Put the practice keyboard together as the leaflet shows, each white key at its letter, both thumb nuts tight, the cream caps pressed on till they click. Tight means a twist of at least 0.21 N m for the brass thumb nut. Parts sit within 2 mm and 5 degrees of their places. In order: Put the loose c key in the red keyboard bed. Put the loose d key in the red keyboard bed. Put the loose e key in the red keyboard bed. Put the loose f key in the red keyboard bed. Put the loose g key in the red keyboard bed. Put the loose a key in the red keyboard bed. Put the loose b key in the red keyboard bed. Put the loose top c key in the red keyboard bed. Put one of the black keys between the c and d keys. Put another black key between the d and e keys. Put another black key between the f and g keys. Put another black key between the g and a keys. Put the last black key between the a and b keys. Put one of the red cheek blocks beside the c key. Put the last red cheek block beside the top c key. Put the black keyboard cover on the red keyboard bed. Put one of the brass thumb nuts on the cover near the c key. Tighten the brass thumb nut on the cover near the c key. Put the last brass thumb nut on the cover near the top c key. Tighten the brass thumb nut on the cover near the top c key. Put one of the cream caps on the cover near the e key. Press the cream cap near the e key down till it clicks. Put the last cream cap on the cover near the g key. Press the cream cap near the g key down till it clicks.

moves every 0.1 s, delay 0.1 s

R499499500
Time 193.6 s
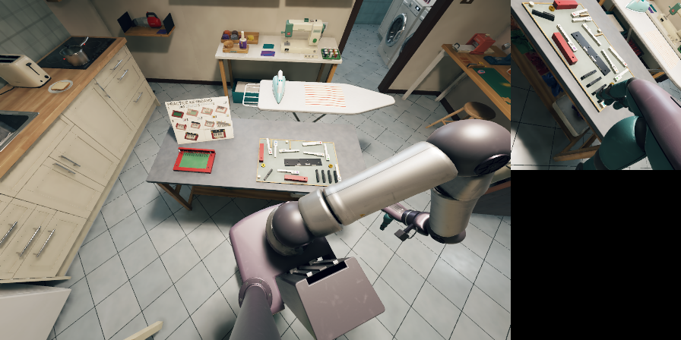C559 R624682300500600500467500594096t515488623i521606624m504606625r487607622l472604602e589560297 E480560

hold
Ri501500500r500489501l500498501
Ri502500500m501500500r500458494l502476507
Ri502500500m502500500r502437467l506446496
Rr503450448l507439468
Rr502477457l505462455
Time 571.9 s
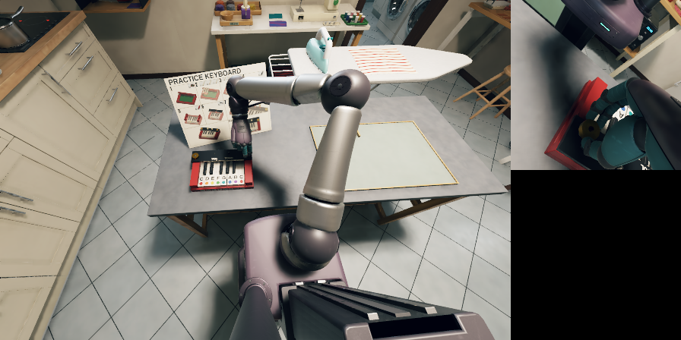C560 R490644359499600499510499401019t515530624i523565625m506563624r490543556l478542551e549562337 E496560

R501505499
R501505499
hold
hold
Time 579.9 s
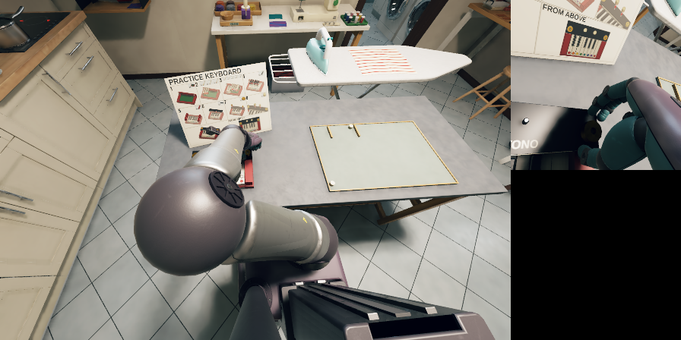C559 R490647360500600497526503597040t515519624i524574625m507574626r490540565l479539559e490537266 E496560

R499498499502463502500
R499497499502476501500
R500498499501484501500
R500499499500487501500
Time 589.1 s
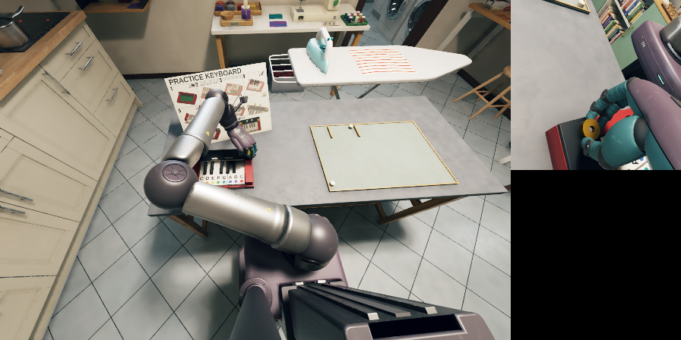C560 R490647359499600499570500428018t515530624i523564625m505561624r490543556l478542551e457579291 E496560

R501500500499506500500t504516495m500494498
hold
hold
Rt504515496
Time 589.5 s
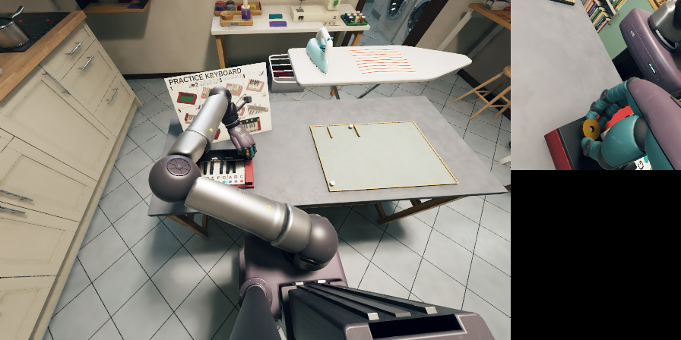C559 R490647359499600499566499425018t515530624i523564625m505561624r490543556l478542551e457579293 E496560

Rt503510497i499493498m500496498
R501500500500499500500t501503500i500498500m500499500
R501500500500493500500t500499500i500501500m500501500
R501500500501473501500t500497500i500503500m500503500
R502501500501452501500t500495500i500505500m500507500r500500501e495490459
R501500499501437501500t500490500i500510500m500512500r500499502l500499501
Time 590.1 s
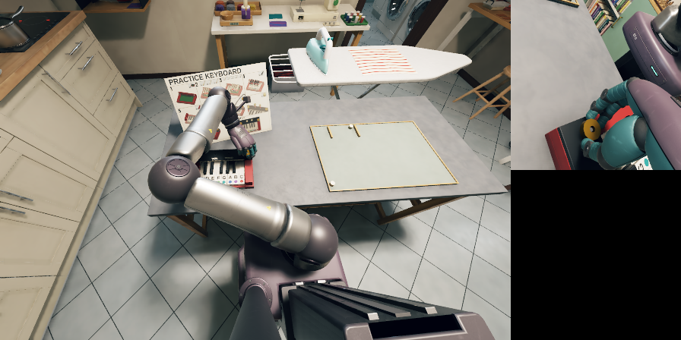C560 R490647359499600499576500435024t515527624i524567625m505564625r490543556l478542551e456577287 E496560

R501499499501431500500t500493500i500507500m501512500r500498506l501498505
R501498499501429500500m501506500r500499504l500499504
R501499499501429500500m501500501r500499506l500499503
R501499499501429500500i500499500r500499505l501498503
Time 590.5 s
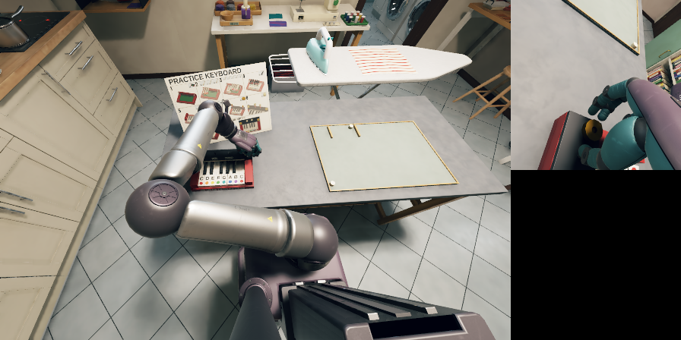C560 R490647359498600499600502496041t515520624i524575625m506576625r490541560l478540555e457571273 E496560

R500499499501429500500
R500499499501428500500l501499502
R500500499502429500500r500500501l500500501
R500501498502433500500
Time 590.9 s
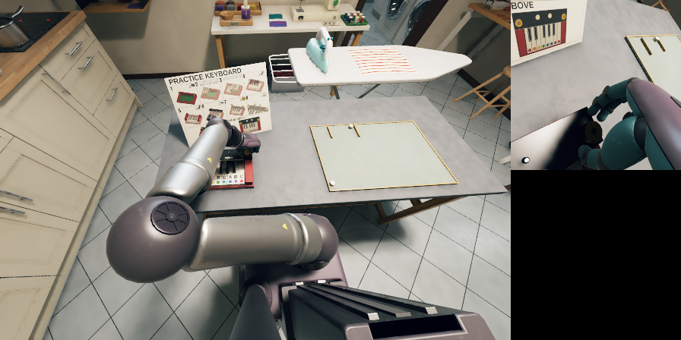C559 R490647360498600498565503576040t515519624i524574625m507574626r490540565l479538558e475548261 E496560

R500501498501438501500l500501501
R500499498501450501500
R499498499502465501500l500501501
R499498499502477501500m500501500
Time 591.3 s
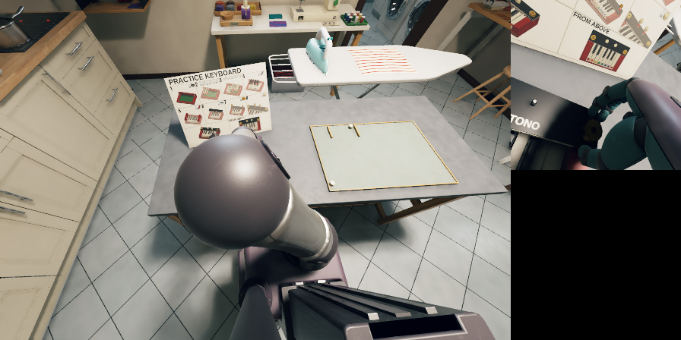C559 R490647359499600497504503600040t515519624i523574625m506574625r490540566l479539559e501532271 E496560

R499498500501484501500
R501499500500487501500
R501499500500488501500
R501499499500488500500
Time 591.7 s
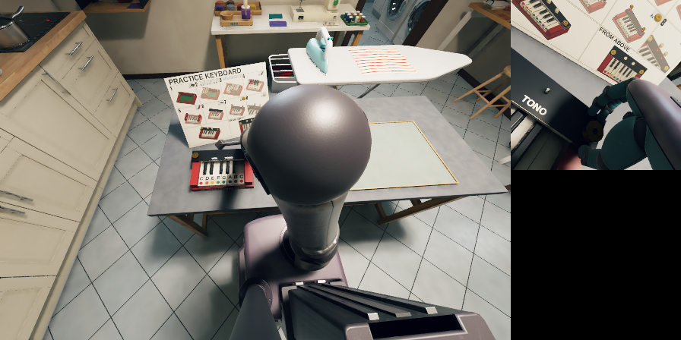C559 R490647359499600499485501599040t515519624i524574625m507575625r490540566l479539559e512529277 E496560

R501499499500488500500
R501499499500488500500
R501498500500488501500
R501499499500487501500e526498513
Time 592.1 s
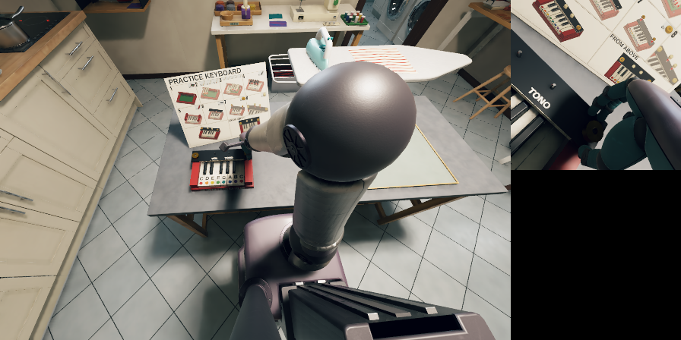C559 R490647359500600498473502596040t515519624i524574625m507575625r490540566l479539559e518528280 E496560

R501498500501487501500
R500499499501487501500
R501499499501486500500
R501499499500486500500
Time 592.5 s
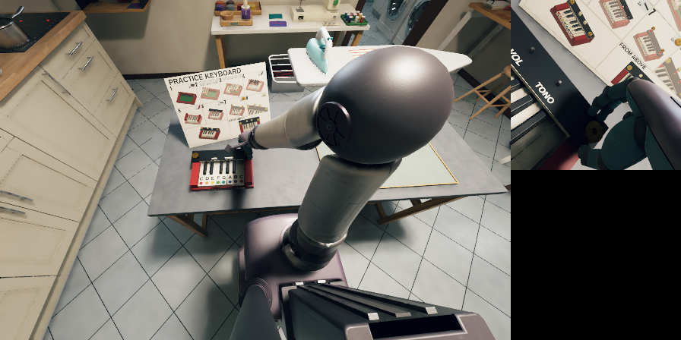C560 R490647359499600499458501591040t515519624i524574625m507575625r490540566l479539559e529528285 E496560

R500499500500486500500
R500498500500487501500
R500498500500487501500
R500499499500487501500
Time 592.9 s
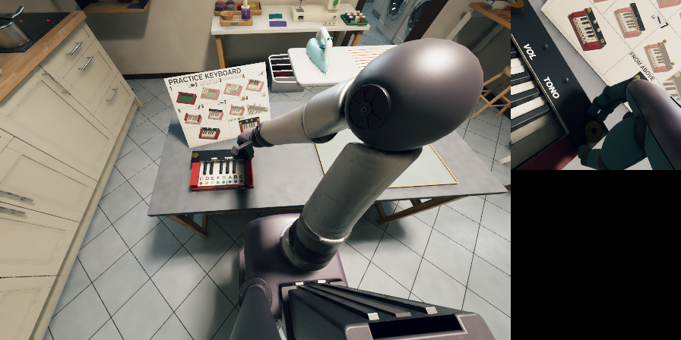C560 R489647359500600499444501583040t515519624i524574625m507575625r490540566l479539559e537529289 E496560

R500499499500487501500
R500499499500487501500e519505511
R501499500500486501500
R500499499500473501500
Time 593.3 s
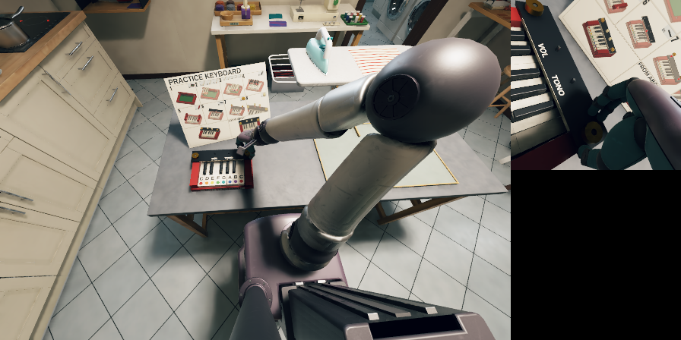C560 R489647359499600499432501574040t515519624i524574625m507575625r490540566l479539559e544530293 E496560

R500500499500456501500e540519531
R501499499501441501500
R501499500501433502500e534531547
R501499499501430502500
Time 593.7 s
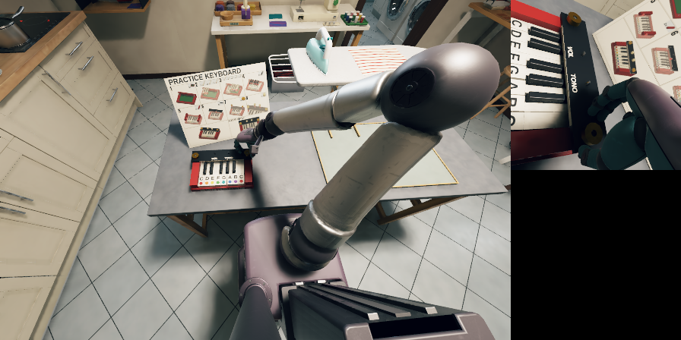C560 R489647359500600499406500533040t515519624i524574625m506575625r490540566l479539559e557537304 E496560

R502499499500429501500
R502500499500429501500
R502500499500429500500
R502501499500429500500
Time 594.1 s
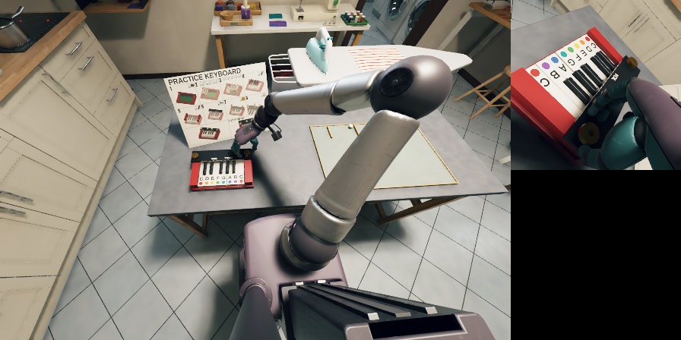C560 R489647359499600500407499464040t515519624i524574625m506575625r490540566l479539559e560546316 E496560

R501500499500429500500
R501500499500429500500
R501500499500430499500t500502501i500497500m500497500
R501500499500446499500t500511501i500488500m500488500
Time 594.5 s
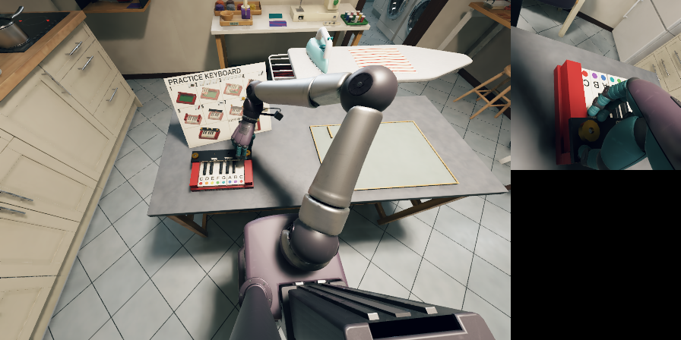C560 R489647359498600499471498404040t515519624i524574625m506575625r490540566l479539559e552560334 E496560

Rt500512500i500489500
R500500499500489499500t501507499i500496499m500497499
Rt502516495i499492497m499493497r500501498l500500498
Rt502521493i498489496m499492496r500500497l501500497
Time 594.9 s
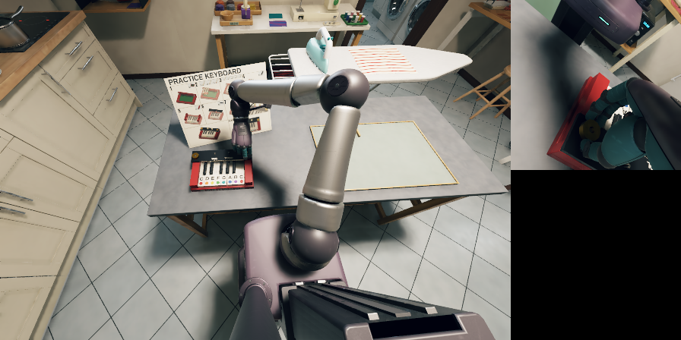C560 R490647359499600498507498400022t515527625i524565626m507564625r490540566l479539559e548562337 E496560

Rt502524491i498487496m499490496r500500497
R501499498500506500500t502525491i498486496r500500497l501501497
R501499498500515500500t502524491m500492497r500500497
R501499498500528500500t502523492r500500497l500500498
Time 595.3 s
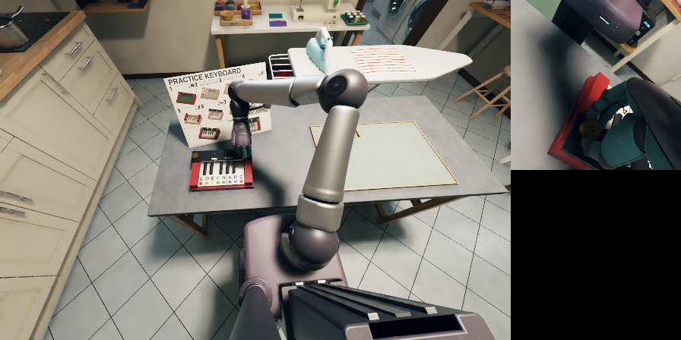C560 R489647359499600499505499400018t515530624i523565625m505561623r490540562l479539556e548562336 E496560

R500499498500541499500t502521493i498488496m500494498r500500497l500500498
R500499498500549499500t503519494i498489497l500500498
R500499498500554499500t504518494i499491497m500496498r500501497l500501498
R499499498500555500500t504516495m500496499l500501498
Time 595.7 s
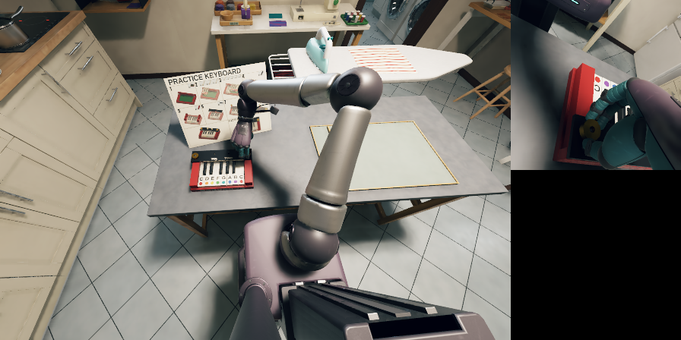C560 R489647359500600499467499406018t513530624i524564625m505561624r490540559l479540553e553558332 E496560

R499499499500556500500t504515496i499493498m501497499
R499499499499556500500r499501499l500501499
R500499499499556500500t504515496m500498499
R500499498499556500500r500501499
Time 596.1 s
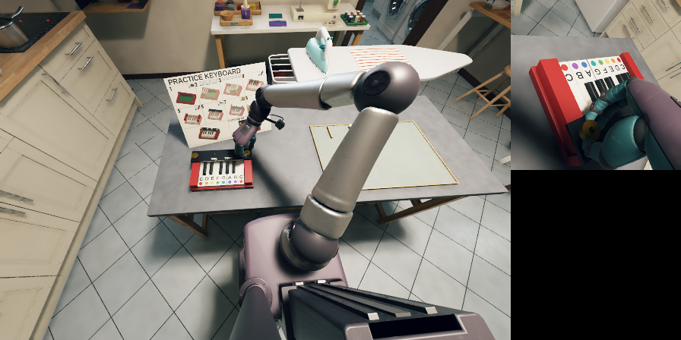C560 R489647359500600499418500442019t513528624i524563625m506561624r490541557l478541551e560550322 E496560

R500500498500556500500t504515496i499495499r500502499e494469457
R499500498500556500500t505515496
R499500498500556500500
R499500498500556499500
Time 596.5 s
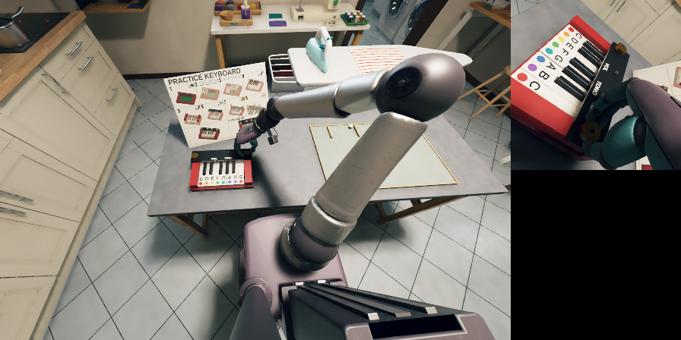C560 R489647359500600499400500509019t513528624i524562625m506561624r490543556l478542551e557538305 E496560

R499500498500555499500
R499500498500548499500
R499500498500538500500t506514497m500499500
R499500498500530500500
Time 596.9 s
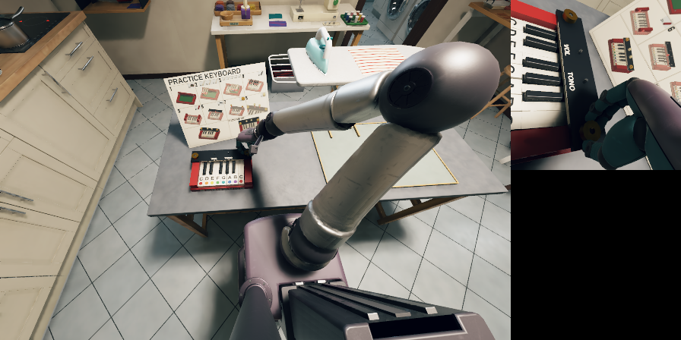C560 R489647360500600498422501563019t512528624i524562625m506561624r490543556l478542551e546531294 E496560

R499500498500526500500t507514497
R499500498500524500500
R499500498500520500500i499496499
R499500498500517500500
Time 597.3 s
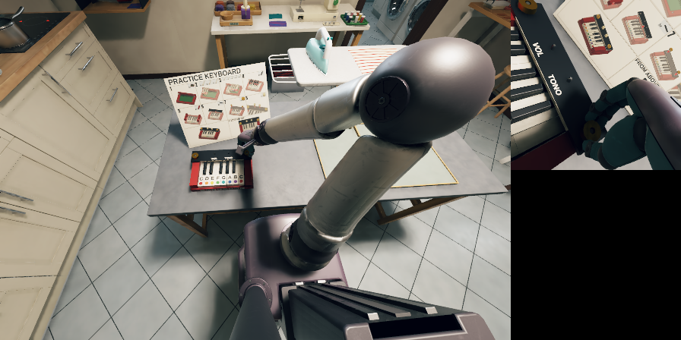C560 R490647360499600498441501581019t512528624i524562625m506561624r490543556l478542551e538529290 E496560

R499500498500514500500t508513497
R499501498500513499500
R499501499500513499500t508512497
R498501498500513500500
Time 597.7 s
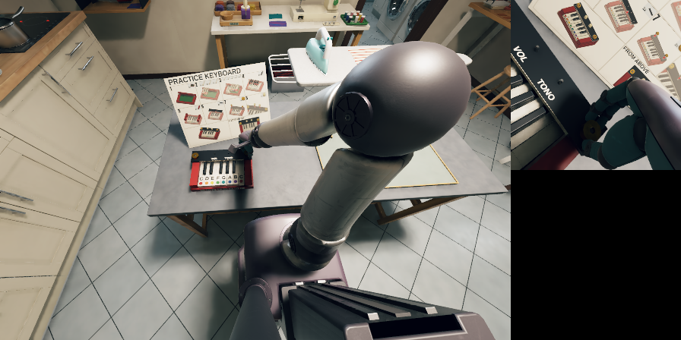C560 R490647360499600498456501590019t513528624i523563625m506561624r490543556l478542551e528528285 E496560

R498501499500513500500
R498501499500513500500e472502487
R498501499500513499500t507513496
R498501499500515499500
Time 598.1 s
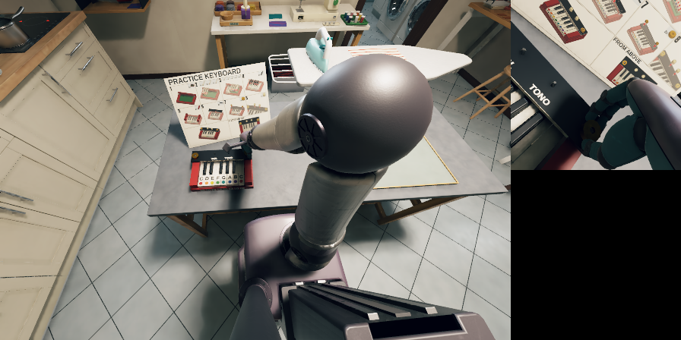C559 R490647360499600498470501595019t514528624i523563625m506562624r490543556l478542551e519528281 E496560

R498501499501517500500
R498500499501519500500t507515496i499493498m500497499e457511477
R499500499501520500500t507517496m500496499
R499500500500521499500t507517495i499492497m500496498e457515477
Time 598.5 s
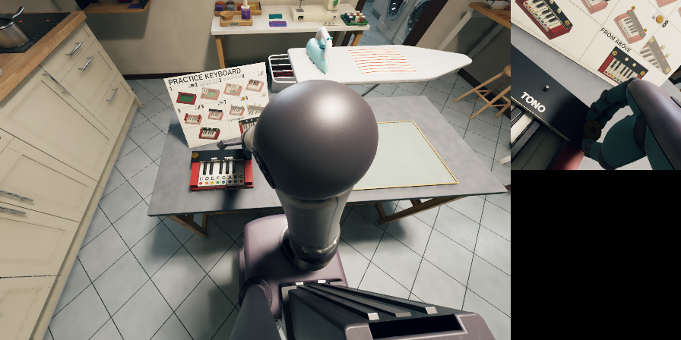C559 R490647359499600499487501599019t514529624i523563625m506562624r490543556l478542551e508530275 E496560

R499500500500529499500
R499500500500540499500t506516495
R498500500500549499500
R498499500501553499500t506518494i498490497m500496498
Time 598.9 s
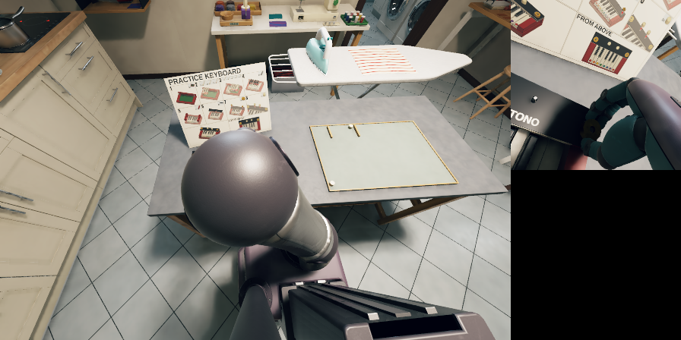C559 R490647359499600498518502598019t515529624i524564625m506561623r490543556l478542551e491537267 E496560

R498499500501555499500t506519494m500495498
R499500500501555499500e444558497
R499500501500556499500m500494498
R499500501500556500500t505519494i499489497
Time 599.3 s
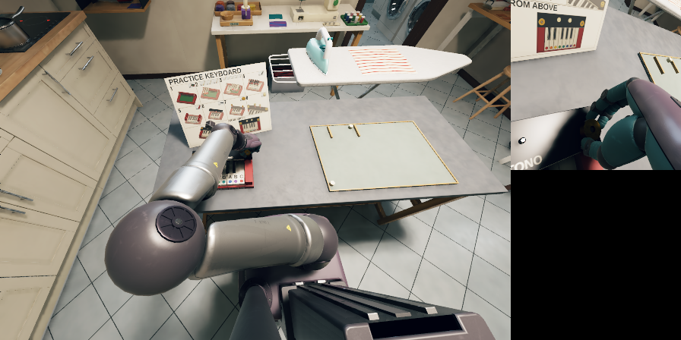C559 R490647359500600499571501571019t515530624i523564625m506562624r490543556l478542551e468556259 E496560

R499500501500556500500
R500500501500555499500
R500500501499555499500t505518495
R500500501499555499500
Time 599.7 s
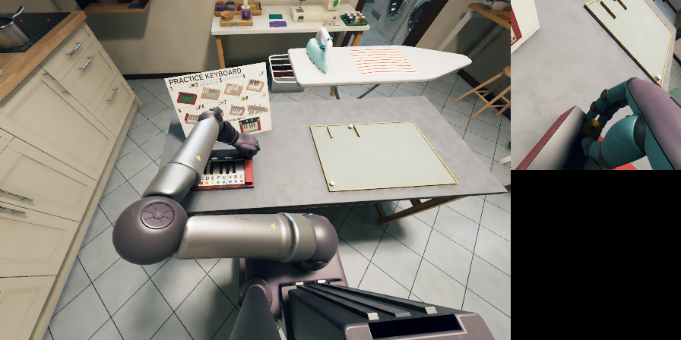C559 R490647359499600499599501515018t515530624i524564625m506562624r490543556l478542551e458570268 E496560

R500500501499555500500t505516495i498490497m500495498e494524551
R501500501499555500500
R501500501499549500500
R501500500499541500500t504515496
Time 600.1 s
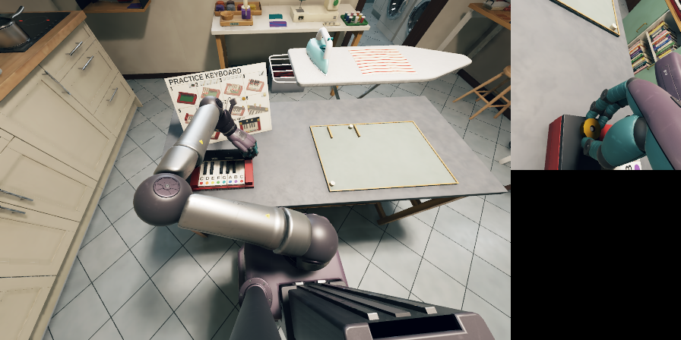C559 R490647359499600499589500455018t515530624i523565625m506562624r490543556l478542551e455578283 E496560

R501499500500527500500
R501500500500515500500
Ri499490497
hold
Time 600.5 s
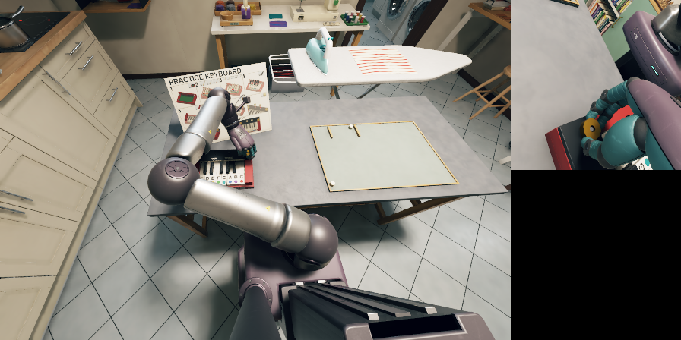C560 R490647359500600499567500426019t515530624i523565625m506562624r490543556l478542551e456580292 E496560

hold
Rt503513496i499491497m500496498
R502500500500495500500t501506498i499496499m500498499
R502500500500476501500t500499500i500501500m500501500
R502500500501455501500t500497500i500503500m500502500e494492460
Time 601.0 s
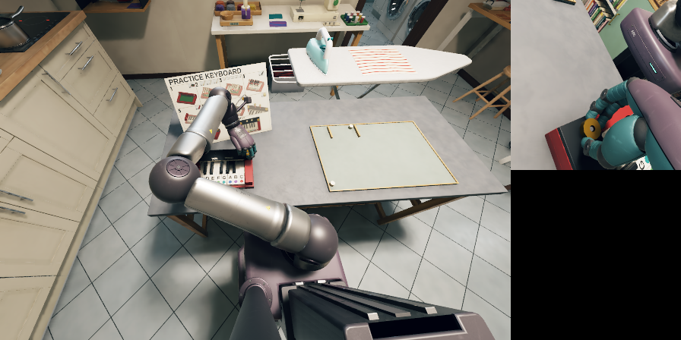C560 R490647359499600499567499426019t515530624i524565625m506562624r490543556l478542551e457580293 E496560

R502500500501438501500t500496500i500504500m500504500
R501499500501432500500t500491500i500509500m500510500r500499502l500499501
R501498500501429500500i500507500m500511501r500498506l501498505
R501498499501429500500i500504500m500507501r500499504l500499504
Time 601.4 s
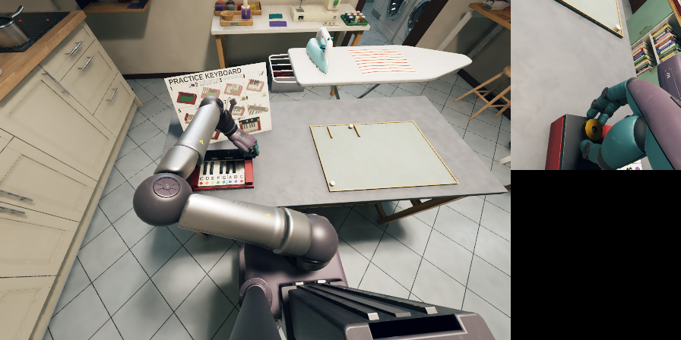C560 R490648359498600499597501474030t515525624i524570625m506568624r490543556l478541551e455575278 E496560

R501499499501429501500r500497504l500499503
R501499499501429500500r500498504l500500502
R500500499502429501500
R500500499502430501500l501500502
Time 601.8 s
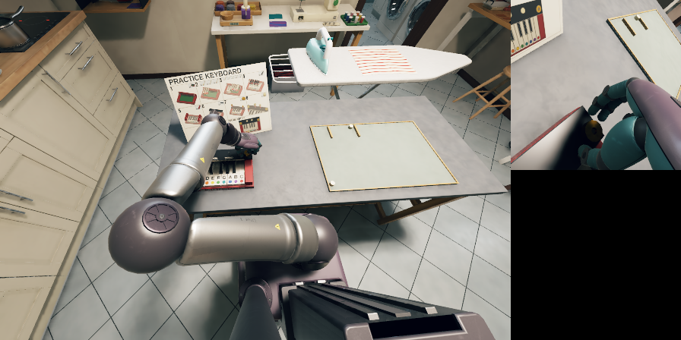C559 R490647360499600498586502552041t515519624i524574625m506575625r490540562l478540556e464561262 E496560

R500500499501434501500r500500502
R500501499501438501500l500500502
R499500499502448501500r500501501
R499499498502463502500r500501501
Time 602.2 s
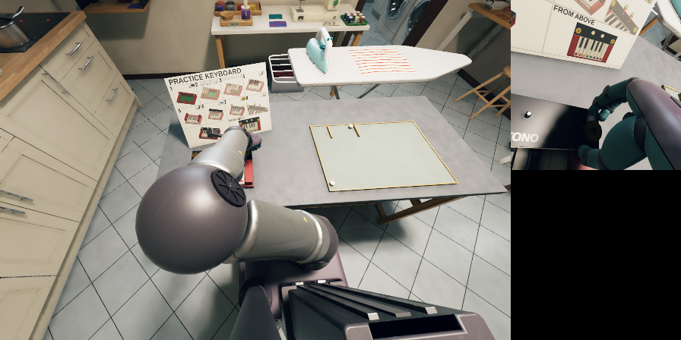C559 R490647360500600497518503598041t515519624i523574625m506575625r490539565l478540558e494535269 E496560

R499499498501476501500
R500499499500484501500l501499501
R501499500500487501500
R501499500500488501500
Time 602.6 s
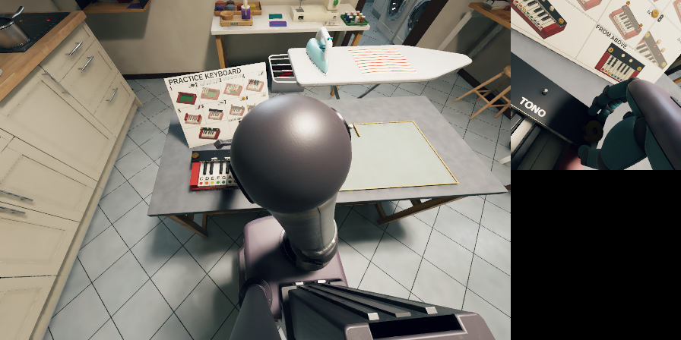C559 R490647359500600499488501599041t515519624i524574625m506575625r490540566l479539559e508530276 E496560

R501500499500488501500
R501499499500488500500
R501499499500488500500
R500499499500487500500m501500500
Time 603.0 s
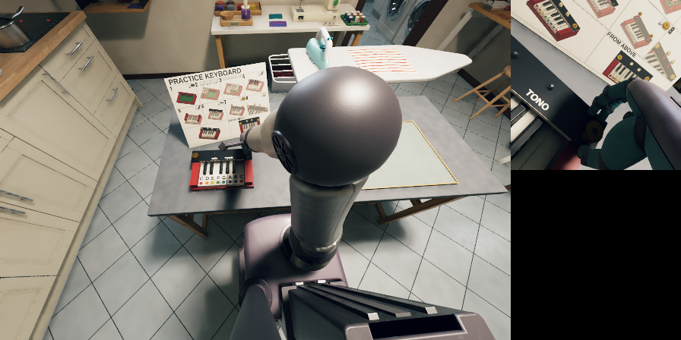C559 R490648359500600499477501597041t515519624i524574625m506575625r490540566l479539560e515528279 E496560

R500499499500487501500
R500499499500487501500e528499514
R501499500500487501500
R500499500500487501500
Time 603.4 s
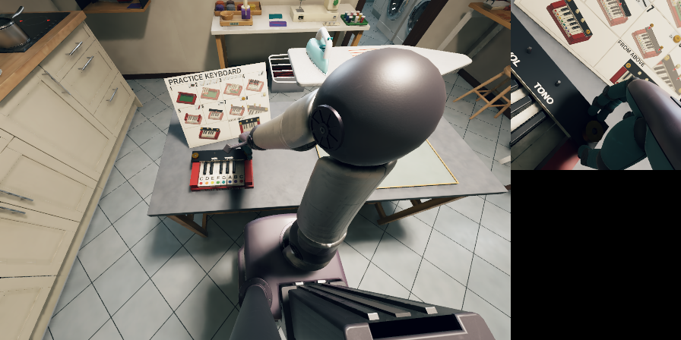C560 R489648359500600498461501592041t515519624i524574625m507575625r490540566l479539560e527528285 E496560

R501499500501487500500
R500499499500487500500
R500499499500487501500
R500499499500486501500
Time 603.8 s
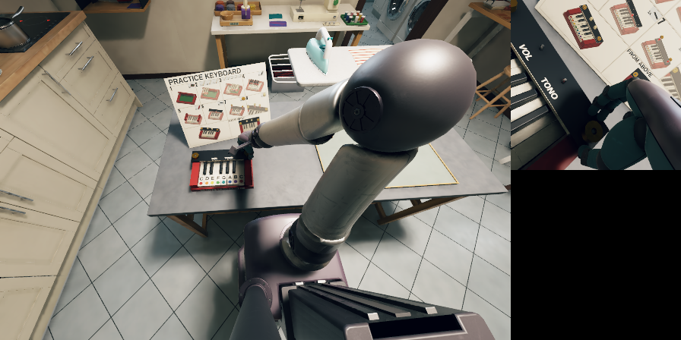C560 R489648359500600499448501585041t515519624i524574625m507575625r490540566l479539560e535528289 E496560

R501499500500486501500e525505512
R500499500500486501500
R500499500500487501500
R500499499500486501500
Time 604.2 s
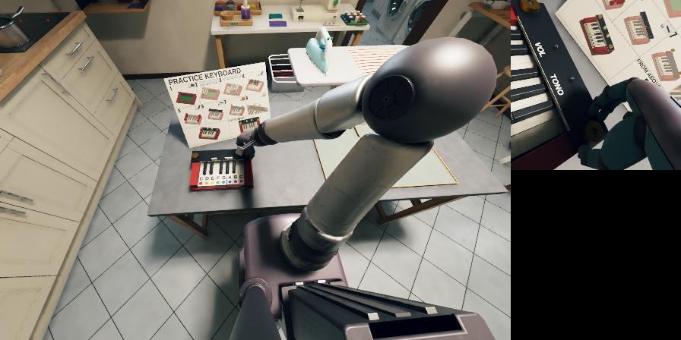C560 R489647359500600499435501576041t515519624i524574625m507575625r490540566l479539560e543530293 E496560

R500499499500474501500e529511518
R500499499501456501500
R500499500501441501500
R501499500501433502500e538532548
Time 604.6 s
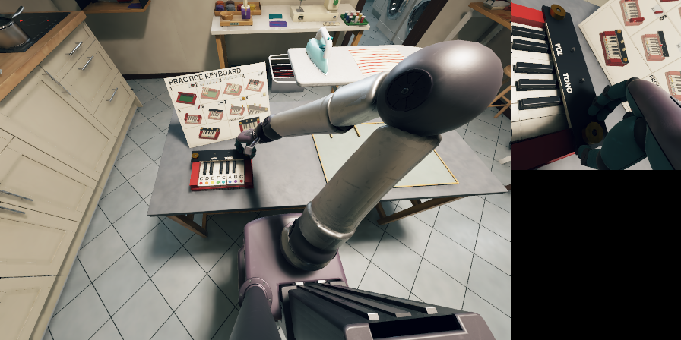C559 R489647359500600498418501557041t515519624i524574625m507575625r490540566l479539560e551533297 E496560

R502499499501430502500
R502500499500429501500
R502500498500429501500
R502500499500429500500
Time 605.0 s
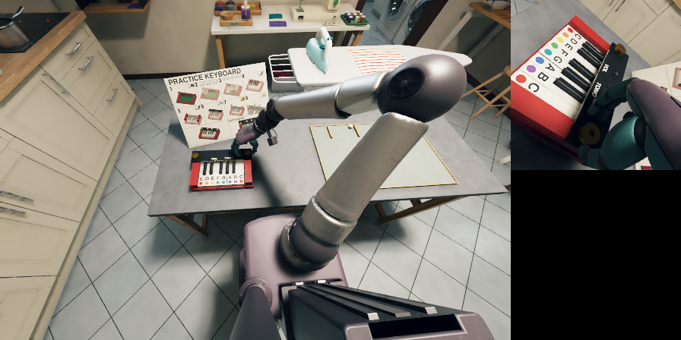C560 R489647359499600500401499484041t515519624i524574625m507575625r490540566l479539560e561544313 E496560

R502500499500429500500
R501500499500429500500
R501501499500429500500
R501500499500430499500t500502500i500498500m500498500
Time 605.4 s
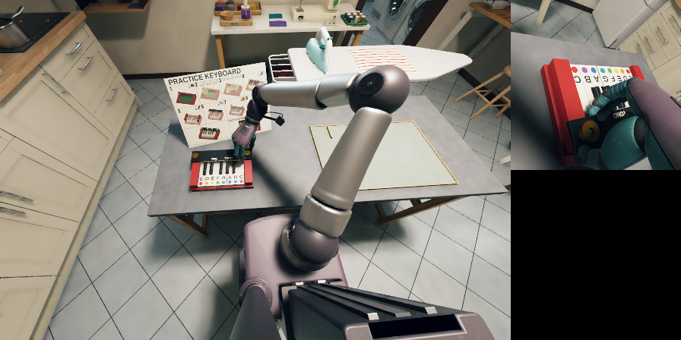C560 R489647359498600499452498412041t515519624i524574625m507575625r490540566l479539560e556559332 E496560

R501500499500446499500t500511500i500488500m500488500
Rt500511500
R500500499501489499500t500501500i500499500m499499500
Rt501510497i499495498m499496498r500500498l500500499
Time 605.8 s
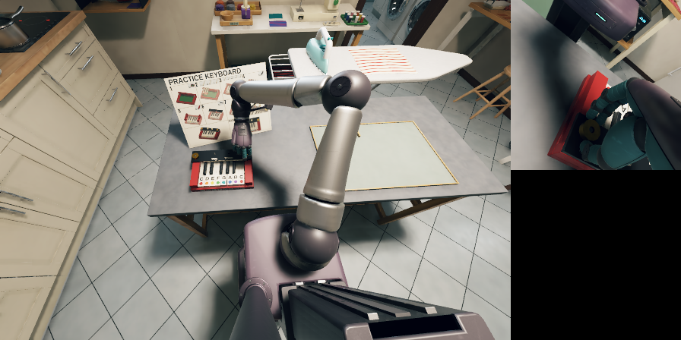C560 R490647359499600498505499400024t515527624i524565626m507565625r490540566l479539560e549563337 E496560

Rt502522493i498489496m499491496r500500497l500500497
Rt504533487i498483495m499484494l501500497
R501499499500506500500i498484494r500500497
R501499499500515500500i498483495m500490496r500500497l501501497
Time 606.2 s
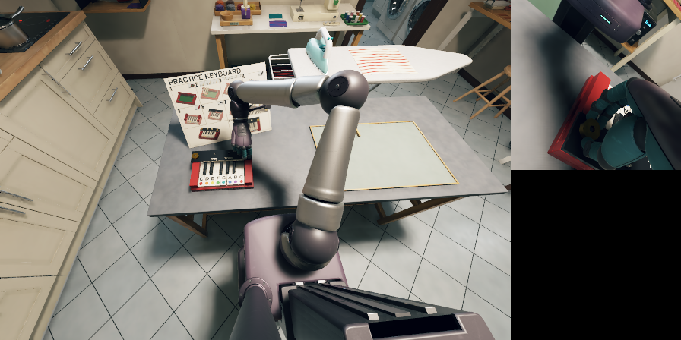C560 R489648359499600499506499400017t515530623i524564625m505561623r490540563l479539557e549563337 E496560

R501499498499529500500t503528489i498484495m500492497
R501499498499541499500t503526491i498486496m500493497r500500497l500500498
R500499498499549499500t504522492i498489496m500494497r500500497l500500498
R500499498500553499500t505519494i498491497m500496498l500500498
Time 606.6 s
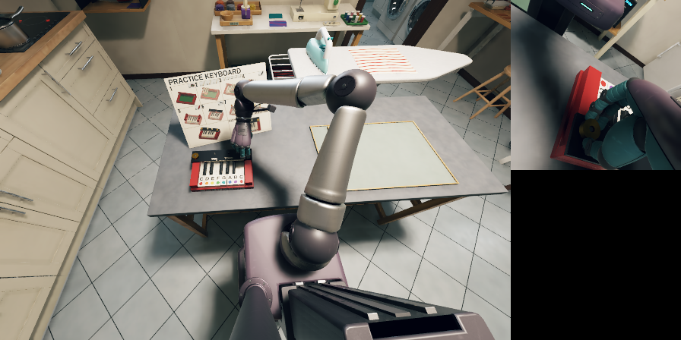C560 R489648359500600499474499403017t513530624i524563625m505561624r490540560l479540554e554560333 E496560

R500500498500555500500t505516496i498493498m500497499r500501497l500501498
R500500498500556500500t505514496m500498499
R500500498500556500500t505514496i498494498l500501499
R499500499499556500500m501499500r499501499l500501499
